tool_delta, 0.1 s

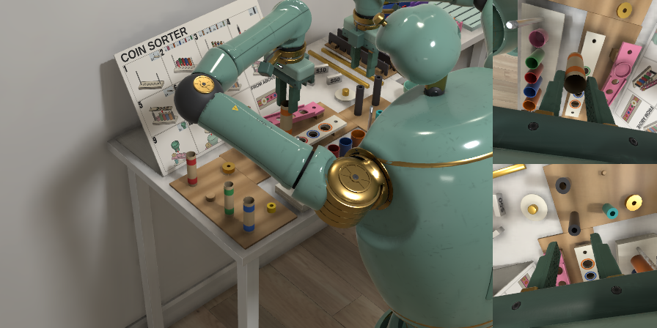R 276 1100 1669, 0 100 0, 64 0 -77, 40. L 84 1048 1448, 0 100 -1, -65 0 76, 26. Base. Camera 1241, 0 64 76, 100 0 0

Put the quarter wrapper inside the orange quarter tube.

R500500500 L465486499500499500499 B500500500
